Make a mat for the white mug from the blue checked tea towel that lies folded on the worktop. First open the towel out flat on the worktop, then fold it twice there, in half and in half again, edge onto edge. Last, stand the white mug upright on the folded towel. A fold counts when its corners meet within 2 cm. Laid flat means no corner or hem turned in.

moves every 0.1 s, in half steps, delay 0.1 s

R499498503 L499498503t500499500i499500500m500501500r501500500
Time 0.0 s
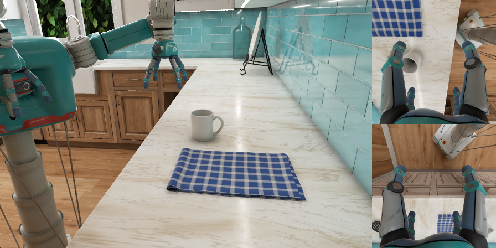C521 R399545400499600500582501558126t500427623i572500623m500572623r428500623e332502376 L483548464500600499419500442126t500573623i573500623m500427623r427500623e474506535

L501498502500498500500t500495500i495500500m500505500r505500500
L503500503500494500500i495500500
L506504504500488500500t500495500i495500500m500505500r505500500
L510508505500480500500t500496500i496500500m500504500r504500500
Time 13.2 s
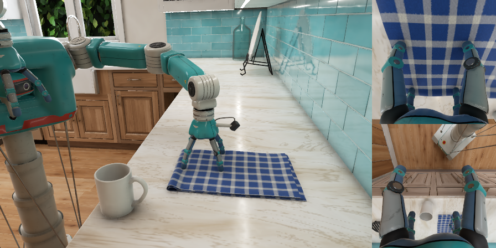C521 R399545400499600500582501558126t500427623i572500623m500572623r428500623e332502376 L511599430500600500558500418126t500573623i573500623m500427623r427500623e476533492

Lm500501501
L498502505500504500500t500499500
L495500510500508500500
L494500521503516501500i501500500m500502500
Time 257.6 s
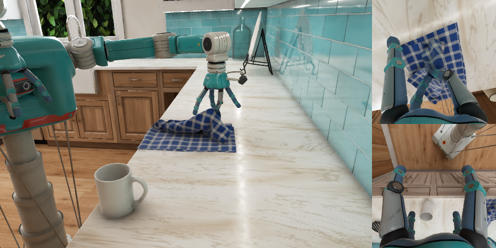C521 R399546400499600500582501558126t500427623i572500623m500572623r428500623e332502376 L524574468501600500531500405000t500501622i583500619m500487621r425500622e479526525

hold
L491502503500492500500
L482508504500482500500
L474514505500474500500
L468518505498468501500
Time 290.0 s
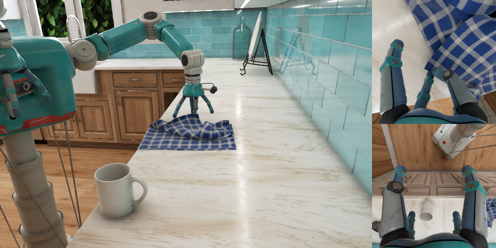C521 R399545400499600500582501558126t500427623i572500623m500572623r428500623e332502376 L505591507500600501526501403000t500503623i576500622m500492628r422500621e464507559

hold
Lt500477482
hold
hold
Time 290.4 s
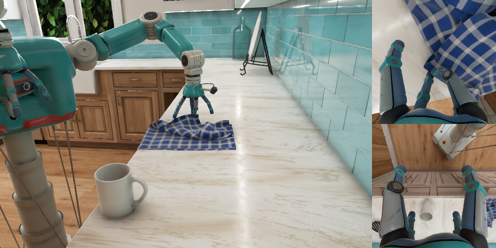C521 R399546400499600500582501558126t500427623i572500623m500572623r428500623e332502376 L505591507500600501526501403000t500502623i575500622m500492628r422500621e464507559

hold
hold
hold
hold
hold
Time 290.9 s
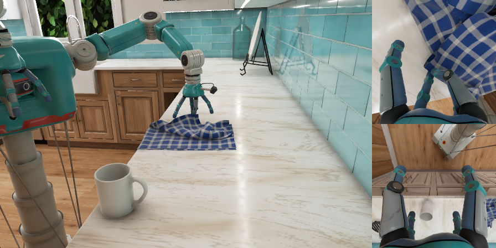C521 R399546400499600500582501558126t500427623i572500623m500572623r428500623e332502376 L505591507500600501526501403000t500502623i575500622m500492628r422500621e464507559

hold
L498496501500502500500
L493484498500506500500
L483464493500514500500
L473444490500524500500
L463426491498534501500
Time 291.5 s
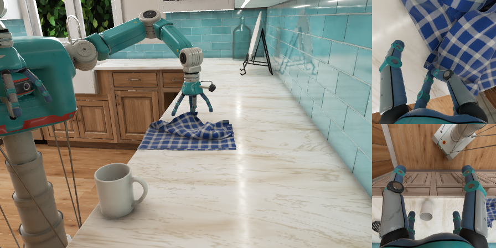C521 R399546400499600500582501558126t500427623i572500623m500572623r428500623e332502376 L504587507501600501521501402000t500501622i575500622m500492629r422500621e463505559

L450416496498540501500e462462526
L438412504500544500500e455468535
L432414511500544500500e449472536
L428424518501544502500e447478537
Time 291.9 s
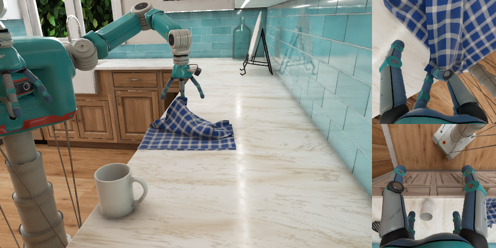C521 R399546400499600500582501558126t500427623i572500623m500572623r428500623e332502376 L495572505501600500496500400000t500501622i575500622m500492629r422500621e455497564

L429436522501542502500e448486539
L434452523501536502500e453494537
L444464521501530502500e462502530
L459476516501522502500e472504522
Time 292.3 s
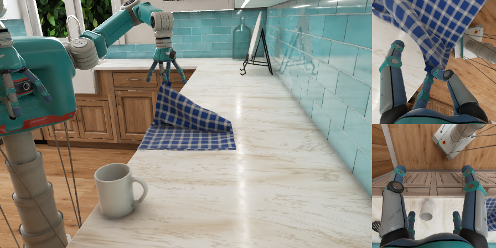C521 R399545400499600500582501558126t500427623i572500623m500572623r428500623e332502376 L478556510501600500461501408000t500501622i575500622m500491629r422500621e443494573

L476486510501512502500e483504512
hold
hold
hold
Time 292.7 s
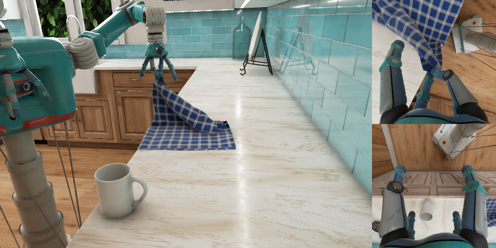C521 R399546400499600500582501558126t500427623i572500623m500572623r428500623e332502376 L472553512500600500451501413000t500501622i575500622m500492629r422500621e438494576

hold
L498498501498502501500
hold
L499498503500500500500
